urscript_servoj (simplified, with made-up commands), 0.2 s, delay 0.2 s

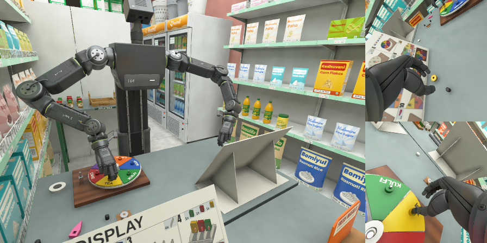R joints 18 62 -61 115 14 -46 60, 407 -243 82, -1 0 -100, 98 17 -1, 30, tips 12 18 105, 20 61 106, 6 61 106, -9 34 55, -18 33 50. L joints 50 72 -84 94 112 -33 -61, 437 321 120, 0 0 -100, -50 87 0, 31, tips 12 -18 105, 20 -60 105, 5 -61 105, -8 -33 55, -18 -33 50. Torso joints 888. Base. Camera 1103 -332 540, -81 49 -32, 51 86 3
right: servoj([0.3205, 1.0896, -1.0584, 2.0051, 0.2468, -0.8094, 1.0435])
right: rq_move(159)
right: set_thumb([0.012, 0.018, 0.105])
right: set_index([0.020, 0.061, 0.106])
right: set_middle([0.006, 0.061, 0.106])
right: set_ring([-0.009, 0.034, 0.055])
right: set_little([-0.018, 0.033, 0.050])
left: servoj([0.8802, 1.2536, -1.4716, 1.6439, 1.9530, -0.5766, -1.0679])
left: rq_move(158)
left: set_thumb([0.012, -0.018, 0.105])
left: set_index([0.020, -0.060, 0.105])
left: set_middle([0.005, -0.061, 0.105])
left: set_ring([-0.008, -0.033, 0.055])
left: set_little([-0.018, -0.033, 0.050])
set_torso([0.888])
set_base([0.000, 0.000, 0.0000])

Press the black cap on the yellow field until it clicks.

right: servoj([0.3010, 1.0890, -1.0546, 1.9984, 0.2093, -0.7936, 1.0656])
right: rq_move(158)
right: set_thumb([0.015, 0.017, 0.105])
left: servoj([0.8887, 1.2522, -1.4762, 1.6437, 1.9514, -0.5803, -1.0613])
left: rq_move(156)
left: set_thumb([0.013, -0.018, 0.105])
left: set_ring([-0.008, -0.033, 0.054])
set_torso([0.887])
